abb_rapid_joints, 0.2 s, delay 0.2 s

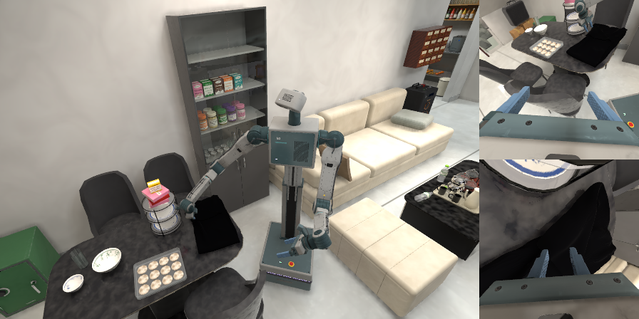R joints 2 47 67 35 -98 59, 343 -679 847, -42 -11 -90, -87 -23 44, 40. L joints 35 -4 78 54 -102 -90, 665 27 1099, 1 -83 -56, -94 19 -29, 110. Torso joints 915. Camera 1448 114 2162, -79 -28 -55, -29 96 -8
T_ROB_R: MoveAbsJ [2.2,46.7,66.9,35.0,-98.5,58.8], vmax, fine, tool0;
T_ROB_R: g_MoveTo 39.9;
T_ROB_L: MoveAbsJ [35.3,-4.5,78.2,53.6,-101.8,-90.0], vmax, fine, tool0;
T_ROB_L: g_MoveTo 110.0;
Set_torso [915.1];

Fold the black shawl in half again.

T_ROB_R: MoveAbsJ [4.4,45.5,65.2,33.1,-99.1,58.6], vmax, fine, tool0;
T_ROB_L: MoveAbsJ [35.3,-4.4,78.2,53.7,-101.8,-90.0], vmax, fine, tool0;
